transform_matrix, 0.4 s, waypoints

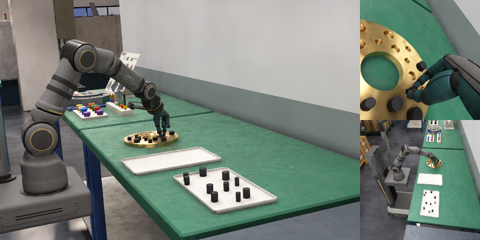R 524 230 35, 2 4 -100, 82 57 4, 1, tips 14 29 105, 13 49 106, 6 37 55. Base. Camera -62 -1412 441, 37 91 -20, 92 -38 -5
matrix: -0.567 0.823 0.022 0.524 0.823 0.566 0.043 0.230 0.023 0.043 -0.999 0.035; gripper: 0.001; thumb: 0.014 0.029 0.105; index: 0.013 0.049 0.106; middle: 0.006 0.037 0.055
base: 0.000 0.000 0.000

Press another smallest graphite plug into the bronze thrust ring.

matrix: -0.568 0.823 0.022 0.524 0.823 0.566 0.043 0.230 0.023 0.042 -0.999 0.032; gripper: 0.000; thumb: 0.015 0.038 0.103; index: 0.014 0.041 0.104; middle: 0.005 0.037 0.055
